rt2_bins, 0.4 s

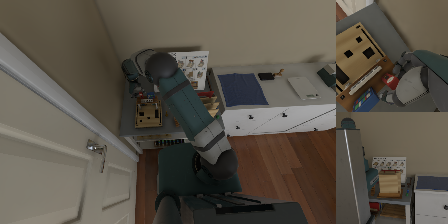R 549 309 930, 13 -57 -81, -10 81 -58, 29, tips 15 30 124, 23 74 100, 5 75 105. Base. Head -3 61. Camera 5 169 1651, 48 -3 -88, -6 -100 0

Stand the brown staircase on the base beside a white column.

0 128 131 137 128 128 128 177 128 128 128 128 128 128 128 128 128 128 128 128 128 128
